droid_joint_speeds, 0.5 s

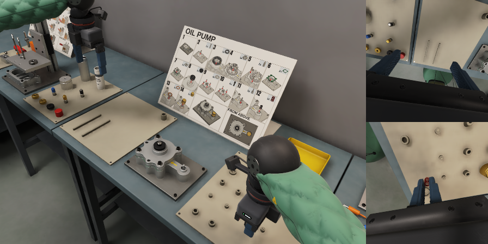R joints 83 62 -77 125 -89 97 -28, 625 -285 833, 0 0 -100, 100 0 0, 11. L joints 99 62 -80 110 100 -105 50, 699 360 982, -1 0 -100, 0 -100 0, 110. Torso joints 455. Base. Camera 251 -380 1388, 62 50 -61, 64 -77 3

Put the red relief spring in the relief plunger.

[0.12, -0.23, 0.00, -0.05, 0.09, 0.07, 0.19, 0.91, 0.00, 0.00, 0.00, 0.00, 0.00, -0.01, 0.00, 0.00, -0.004, 0.000, 0.000, 0.000]
